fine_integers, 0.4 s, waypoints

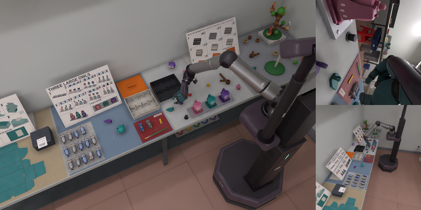R 479 426 92, 10 83 -55, -99 11 -2, 10, tips 15 29 124, 15 64 125, 6 44 74, -10 40 66, -21 39 59. Base. Camera -463 922 1526, 54 -21 -81, -43 -90 -5
47867,42557,9162,-15267,16817,8020,986,1462,2918,12428,1506,6444,12494,647,4364,7392,-1025,4029,6566,-2123,3923,5948,0,0,0

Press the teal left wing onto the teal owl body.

47687,43081,5751,-16357,16428,8536,985,1459,2887,12434,1471,6412,12487,659,4385,7340,-1031,4019,6559,-2088,3929,5957,1,-7,0
